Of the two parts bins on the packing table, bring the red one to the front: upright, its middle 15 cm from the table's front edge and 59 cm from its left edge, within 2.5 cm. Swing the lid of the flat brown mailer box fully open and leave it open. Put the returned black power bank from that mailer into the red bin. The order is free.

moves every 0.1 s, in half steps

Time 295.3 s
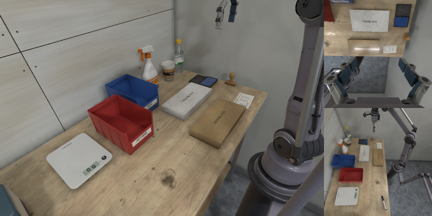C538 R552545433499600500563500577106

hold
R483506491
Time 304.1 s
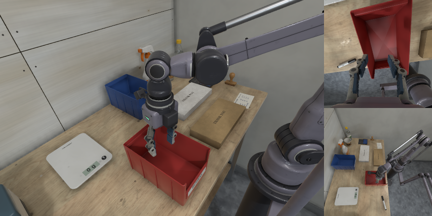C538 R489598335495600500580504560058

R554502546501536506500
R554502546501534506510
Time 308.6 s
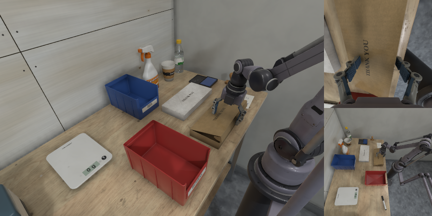C538 R553626392494600504577507437091

R496478502473500466500
R496480502475500468500
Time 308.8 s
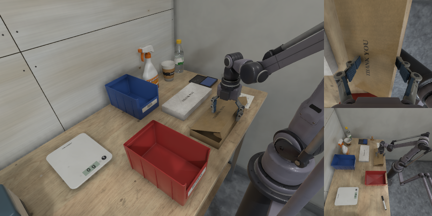C538 R553623392505600496577493437091

R498488502482500477500
hold
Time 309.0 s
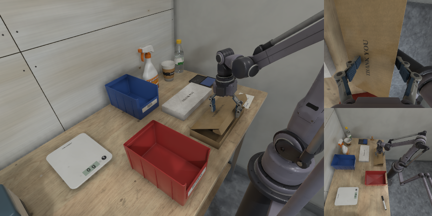C538 R552621393512599490576484438090

hold
hold
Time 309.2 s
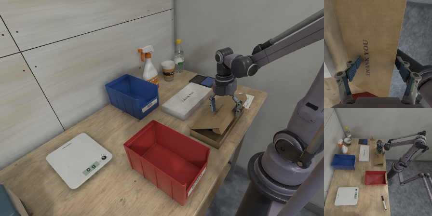C538 R552621393512599490576484438090

R502506498497498494514
R502506498497498494512
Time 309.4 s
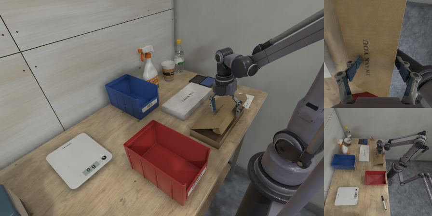C538 R552621393512599490576484438090

R502506498
hold
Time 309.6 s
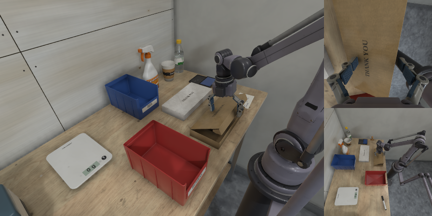C538 R552622393514598489577482438102

R500500500500500502500
R498500502507500511500
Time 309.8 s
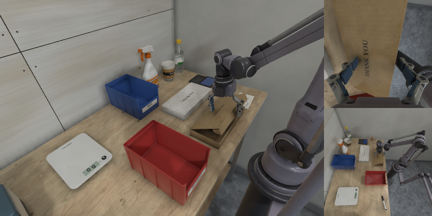C538 R552622393513599489577483438102

R498498502516500519500
R496498502520500524500
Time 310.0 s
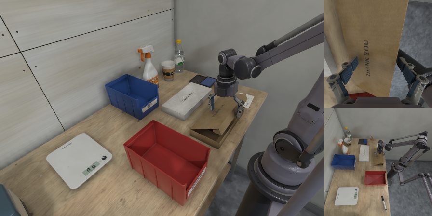C538 R552622393507600495578492437102

R496498502522500526500
R494498505523500528500
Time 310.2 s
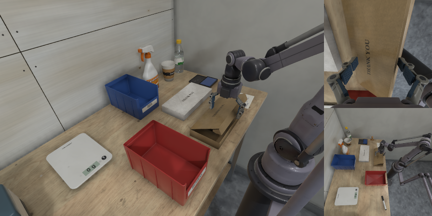C538 R552621393496600503578505437102

R491484507520500524500
R483458514513500515500
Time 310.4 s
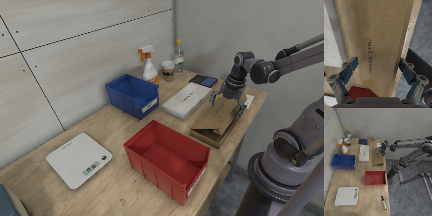C538 R551620394487598511576517438102

R474440520507500507500
R464432529502500502500
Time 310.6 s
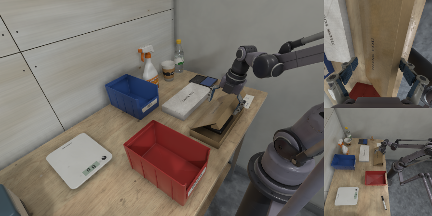C538 R548613396484598514576521438102

R455432536498500498500
R445438543495500494500
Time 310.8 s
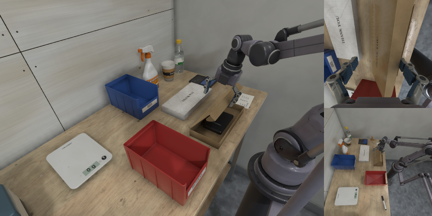C538 R543606400484598513576521438102

R440452549493500493500
R434466552493500493500
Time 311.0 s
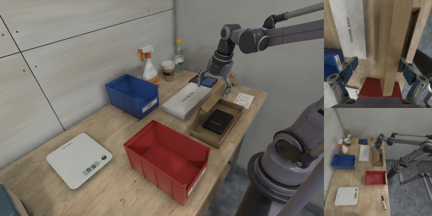C538 R537600405487599511577517438102

R432482554493500491500
R432496554491500489500
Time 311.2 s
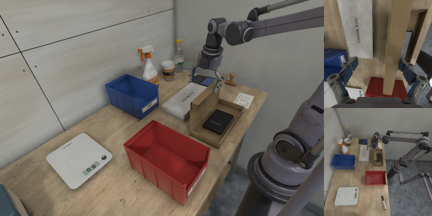C538 R529598411491599508577512437102

R440506549491500491500
R453510538493500493500
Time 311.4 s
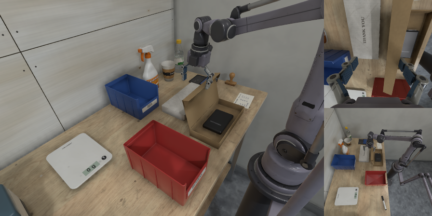C538 R522598417495600504577506437102

R464514529495500492500
R468516527495500494500
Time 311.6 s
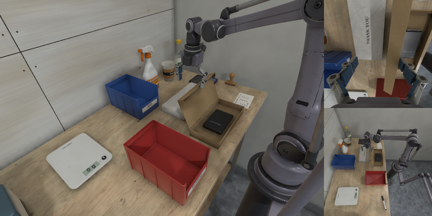C538 R518600420498600502578502437102

R491506509496500496500
R530488475
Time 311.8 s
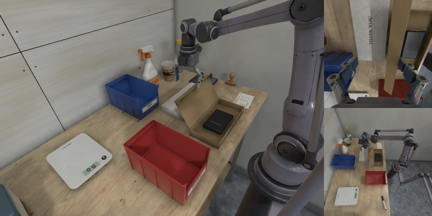C538 R517601422500600500578500437102

R560474451
R573472440
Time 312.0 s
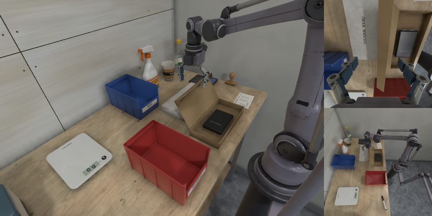C538 R523598416500600500578500437102

R581480435500500500491
R583494433
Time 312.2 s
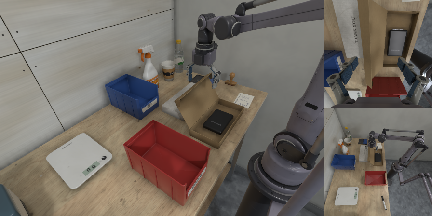C538 R532595409500600500578500437102

R575520439
R562552450
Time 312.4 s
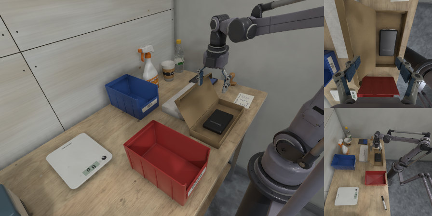C538 R540597402499600500578501437093

R547578462
R532594475
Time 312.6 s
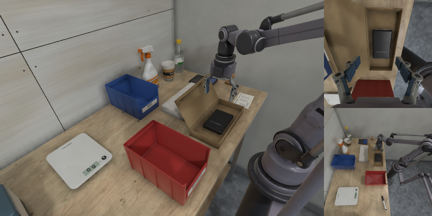C538 R546606398499600500578501437093

R517596486
R508588495
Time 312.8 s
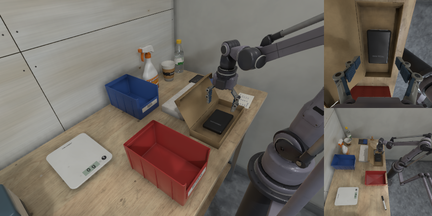C538 R548617396500600500578501437093

R504564498
R500532500
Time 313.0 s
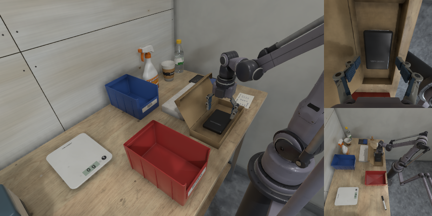C538 R548625396500600500578500437093

R500510500
R500502500
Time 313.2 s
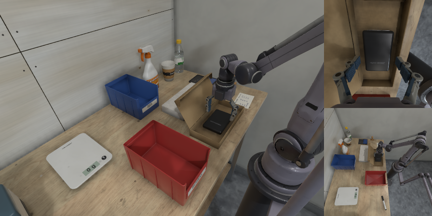C538 R548626396500600500578500437093

hold
hold
R498516500500498500500
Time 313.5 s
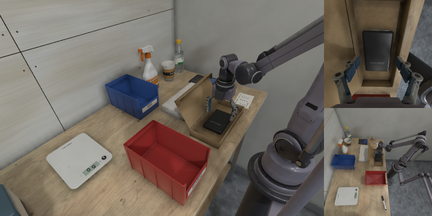C538 R548626396500600500578500437093

R498530500
R498534500
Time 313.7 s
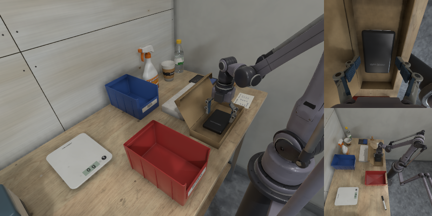C538 R548629396500600500578500438093

R500532500
R500520500
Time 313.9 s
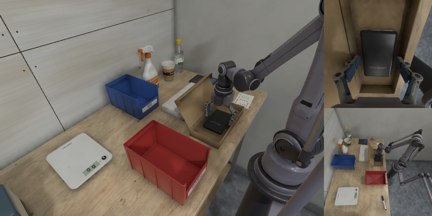C538 R548633396500600500578500438093

hold
hold
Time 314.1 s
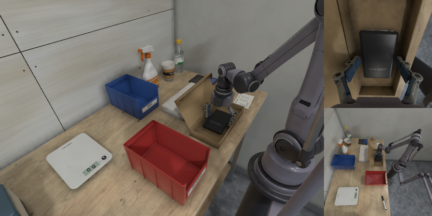C538 R548634396500600500578500438093

R500500500500500500490
R500500500500500500490
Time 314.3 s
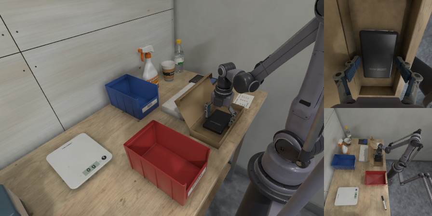C538 R548634396500600500578500438093

R500500500500500500490
R500500500500500500490
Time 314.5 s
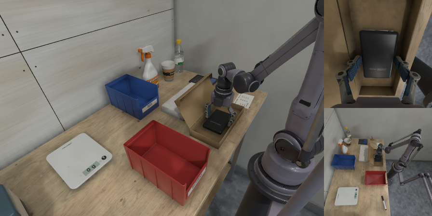C538 R548634396500600500578500438088

R500500500500500500490
R500500500500500500490
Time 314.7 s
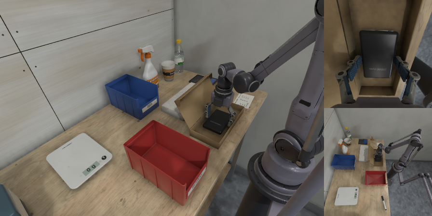C538 R548634396500600500578500438087

R500496500
R500478500
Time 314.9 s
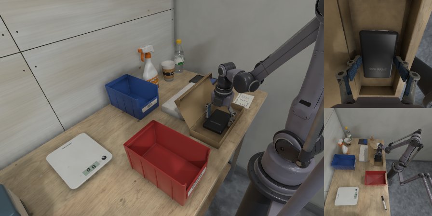C538 R548633396500600500578500438087

R500454500
R500442498
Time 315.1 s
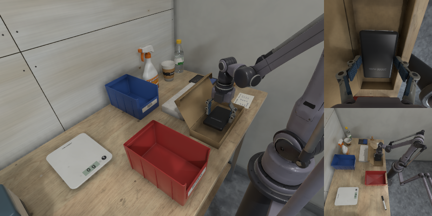C538 R548627396500600500578500438087

R500440498
R500462500
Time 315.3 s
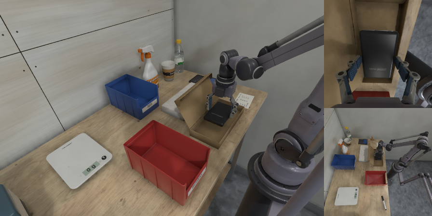C538 R548621396500600500578500438087

hold
R500498502
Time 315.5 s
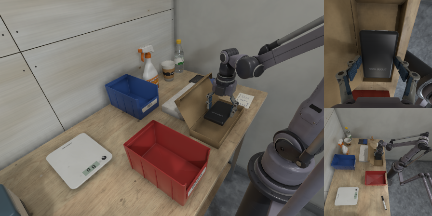C538 R548621396500600500578500438087

hold
R498492498500498500500
R491468489500492500500
